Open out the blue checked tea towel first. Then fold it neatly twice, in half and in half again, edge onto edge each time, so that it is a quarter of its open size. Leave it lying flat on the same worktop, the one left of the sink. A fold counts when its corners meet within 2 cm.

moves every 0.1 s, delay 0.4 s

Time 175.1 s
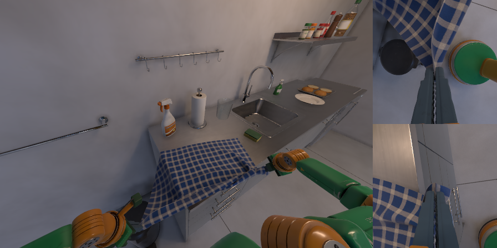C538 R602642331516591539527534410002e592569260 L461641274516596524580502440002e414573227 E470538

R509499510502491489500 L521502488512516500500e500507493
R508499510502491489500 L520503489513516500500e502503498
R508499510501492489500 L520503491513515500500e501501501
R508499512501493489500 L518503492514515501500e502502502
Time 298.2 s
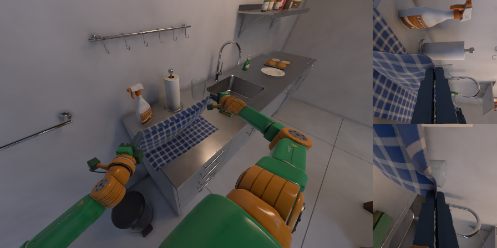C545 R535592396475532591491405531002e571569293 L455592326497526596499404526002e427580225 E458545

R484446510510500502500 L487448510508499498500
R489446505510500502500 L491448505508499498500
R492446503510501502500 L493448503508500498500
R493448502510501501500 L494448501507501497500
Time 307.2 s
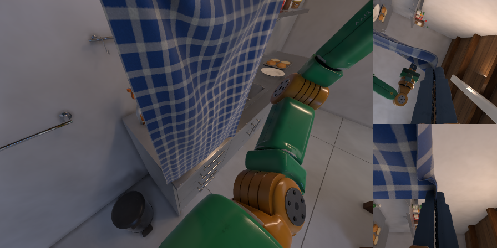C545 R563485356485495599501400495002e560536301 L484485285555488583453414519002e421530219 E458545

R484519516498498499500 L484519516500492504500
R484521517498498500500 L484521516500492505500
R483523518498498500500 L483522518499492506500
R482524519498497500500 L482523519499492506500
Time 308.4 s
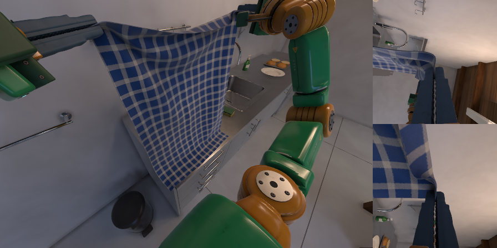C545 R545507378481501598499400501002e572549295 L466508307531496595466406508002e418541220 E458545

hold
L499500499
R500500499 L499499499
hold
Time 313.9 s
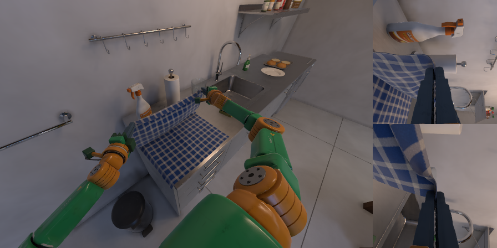C545 R527592405478529593493404528002e559568303 L447593334494522597497403522002e431581228 E458545

R523526476497498498500 L520527476495503500500
R523525476497498499500 L520526477496503500500
R523524475497498499500 L520526477496503500500e504509490
R524524475497498499500 L520525476496503500500
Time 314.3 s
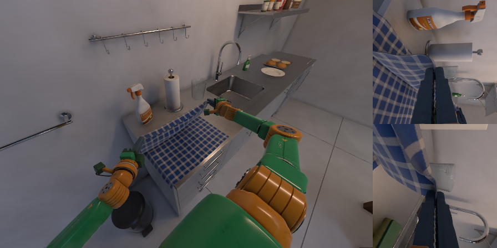C545 R535605396474536590490407534002e567569296 L456605325498529596499404529002e432587223 E458545

R523524475498498498500 L521524476496503500500
R522523475498498498500 L520524476496503500500
R520522476497499499500e507500490 L519523477497503500500
R519520479497499499500e505496495 L518521479497503500500
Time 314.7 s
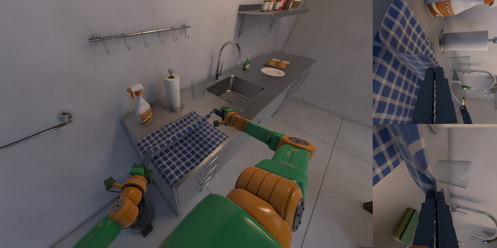C545 R544616387471540587487408538002e573572289 L464616316501534594501406534002e434593217 E458545

R516517482498498499500e503496498 L516518482497503500500
R513514485e501497499 L512515485
R507508490e501498500 L507509491499501500500
Re500498501 L503503496499501500500
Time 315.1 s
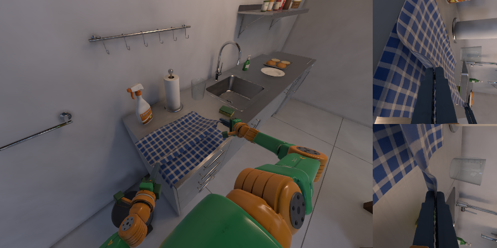C545 R552626377469543584485410541002e577574283 L472626307505538592502408538002e437598212 E458545

R500500498
hold
hold
hold
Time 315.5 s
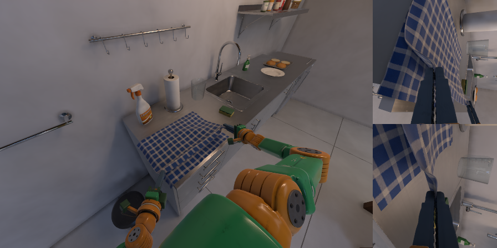C545 R556631373467545583484411542002e577573282 L476631302507540591503409540002e439600209 E458545

hold
hold
R500498498
hold
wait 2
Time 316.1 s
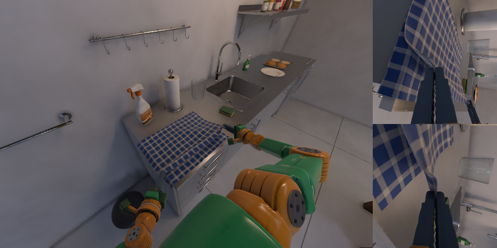C545 R557631373467545583484411542002e577573282 L477631302507541591503409541002e439600209 E458545

R504505494 L504506494
R508511490501499500500 L508512489500501500500
R509513488501498500500 L510516487
R509514488501499500500 L509516487500501500500
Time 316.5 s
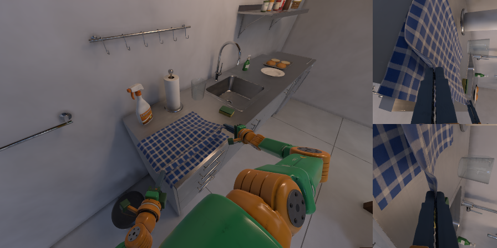C545 R557631373467545583484411542002e578573282 L477631302507541591503409541002e439600209 E458545

R508513490501499500500 L508515489
R506512492 L507514491
R505510494500499500500 L506513493499501500500
R504509494 L505510494
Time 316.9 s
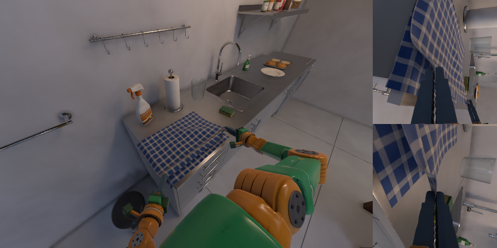C545 R559635370466544583483410541002e577575281 L479636299508541591504409541002e442602206 E458545

L502506495
R500501498501500500500
hold
R499499498 L500500499
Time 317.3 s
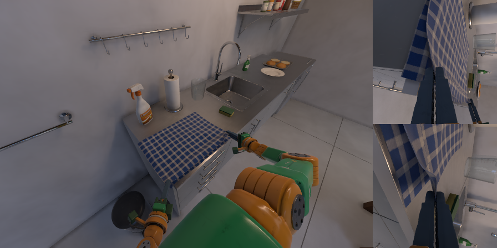C545 R563640367465543583483410539002e575579281 L482642296508541591504409541002e445604203 E458545

hold
hold
hold
hold
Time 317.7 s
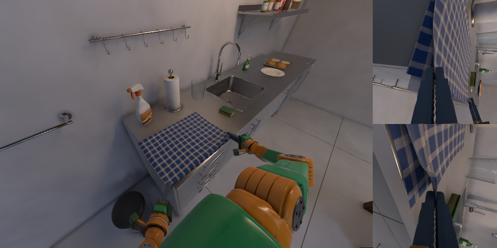C545 R563641367464542583483409538002e574580282 L483643295509541591504409541002e446605203 E458545

hold
R503502498501499501500 L500503499
R504504498501498501500 L500505498
R502503498 L500504498
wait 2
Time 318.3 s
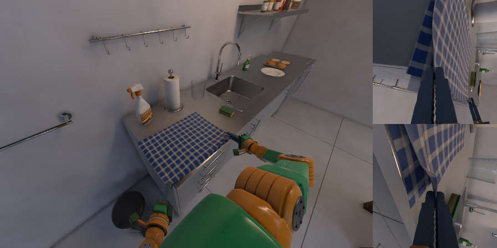C545 R563641367464542583483409538002e574580281 L483643295509541591504409541002e446605203 E458545

hold
R500499499501500500510 L500500499501500500510
R500499499501500500508 L500500499501500500509
hold
hold
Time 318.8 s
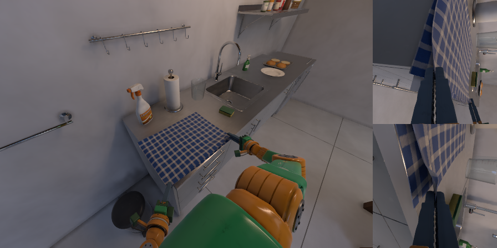C545 R564643366463541583483409538002e571583283 L483645295509541591504409541002e446605203 E458545

hold
hold
hold
hold
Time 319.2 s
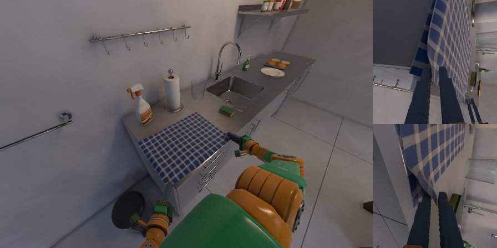C545 R565643367463540583483409537010e571583283 L483645295509541591504409540011e447605202 E458545

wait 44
R503498493e505495499 L499500494
R506498487500501500500e509492496 L498500489
R508498483500502500500 L498499486
R508498482500502500504 L498499484500499500503
R508498483500503500500 L499500483
R506497486501503500500 L500499484500499500506
R504492491500505500500 L502492484501498500500
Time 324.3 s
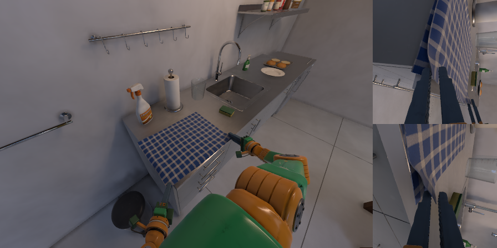C545 R566642364463541583483409537010e573581282 L483645293509541591504409541011e446605200 E458545

R502485495500508499505 L503483484502495500507
R499477496499508499500 L503476487503492500500
R495470498499507500504e512488472 L503473491503491500504
R484467504499505500500 L502475495503492500500
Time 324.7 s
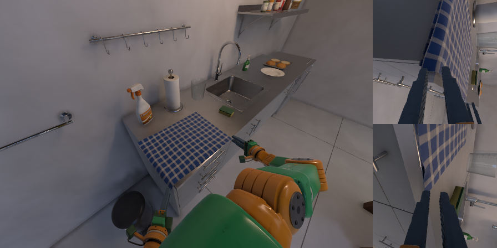C545 R569642359466541585485409538014e577578277 L482644288508541591504409541020e445605196 E458545

R471466510500503500503 L502479499503493500503e510504503
R457467514500501500500e471556473 L501483502503494500500e510503505
R452469516500501500500 L501485503502495500500
R456473517500502500500 L500487503502495500500
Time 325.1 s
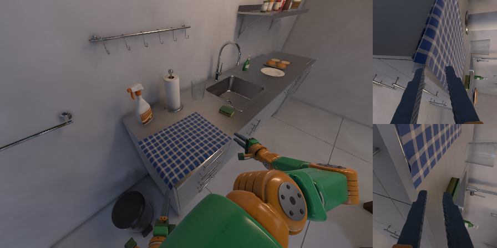C545 R568634357476543587489410541023e583572269 L484636281499538592500408538031e448605190 E458545

R464478515 L500490502501496500500
R479486509 L501494501501498500500
R492494502500500500503 L501498499501500500503
hold
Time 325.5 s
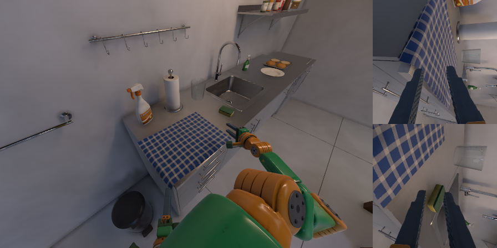C545 R554621362479544588490410542026e573590259 L485628282491536593497407535034e452607192 E458545

hold
hold
hold
hold
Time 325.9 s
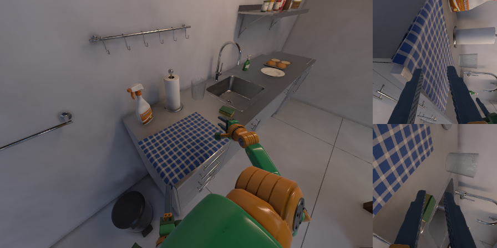C545 R545614366481544588490410543027e567596263 L485625282487535593496406534035e455607192 E458545

hold
hold
R499500499
hold
hold
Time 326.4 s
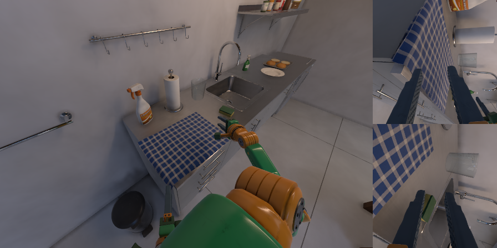C545 R545614366481544588490410543029e567596263 L485625282488534593496406534037e455607192 E458545

hold
R498500499500499501500
R491500500501498502500
R479499500501496505500
R464496500502493509500
R449493499503489513500e492505507
R435489497504486517500e489507509 L499500499
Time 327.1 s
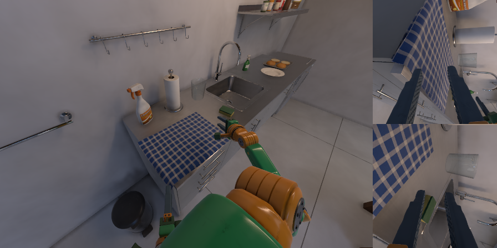C545 R544615366480544588491410543029e567596263 L485625282488534593496406534037e455607192 E458545

R424482493504483521500e486507512
R415474488505481524500
R410465483505480528500
R409455477505480531500
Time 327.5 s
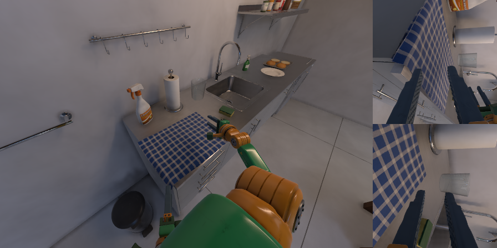C545 R527613366464537586499408539029e564598265 L485625282488534593496406534037e455607192 E458545

R411446470504480533500e478504521
R415440464502479534500e475502522
R421437459500480533500e475498525
R429438457497481531500e475494527
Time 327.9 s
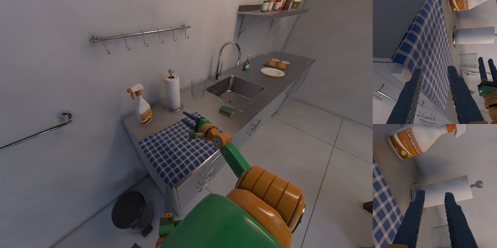C545 R493602361435514574522410537029e556601271 L485625282488534593496406534037e455607192 E458545

R436441454494481529500e474491528
R441450453491482524500e473487528
R444461452488483516500e472484527
R446475453487485508500e471481525
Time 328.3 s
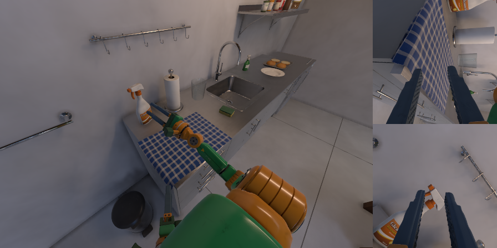C545 R459579348419478555551427545029e544603278 L485625282488534593496406534037e455607192 E458545

R448491453488486501500e471479523
R451508455489488493500e473476521
R456525459491491484500e475473520
R463539465495495477500e477470519
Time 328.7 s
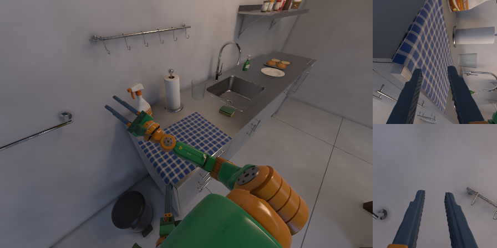C545 R435561330418461542557452567029e532599289 L486625282488534593496406534037e455607192 E458545

R474551474499498472500e480468518
R486560486502501468500e483466516
R499563498506505466500e485466514
R512561510510507465500e486466511
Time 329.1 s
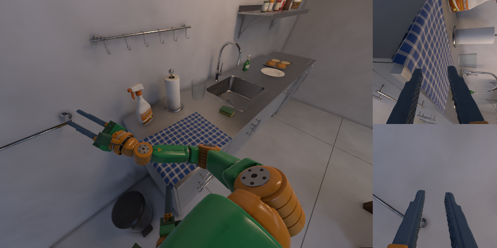C545 R415566314409478536542457580029e520590297 L486625282488534593496406534037e456607192 E458545

R522554520512508465500e489466509
R530545527513509466500e491467507
R535535531514510469500e490469504
R537526533514510471500e491471502
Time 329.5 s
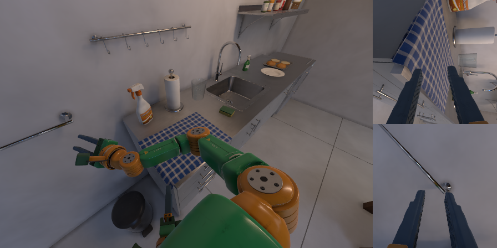C545 R411590310410515541524439575029e512577303 L486625282488534593496406534037e456607192 E458545

R537517533513510474500e492475500
R535509530511509477500e493479499
R531503526510508481500e495480499
R526500521508507485500e495486499
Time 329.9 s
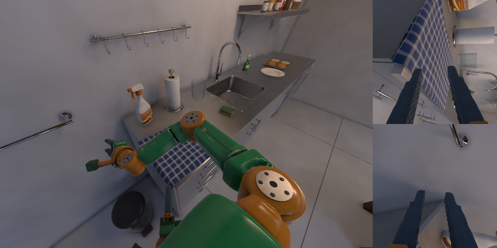C545 R424607323430542558501419559029e509565306 L486625282488534593496406534037e456607192 E458545

R520499515506506489500e497491498
R512499508503504493500e497493498
R505499502
hold
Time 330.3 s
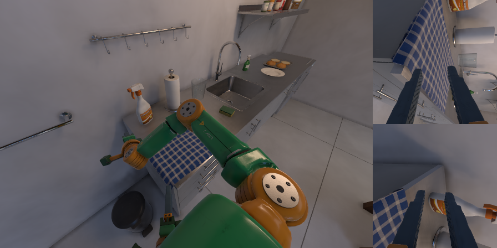C545 R438610335452549573482414547029e507555306 L486625282488534593496406534037e456607192 E458545

hold
hold
hold
R500501499 L500501499
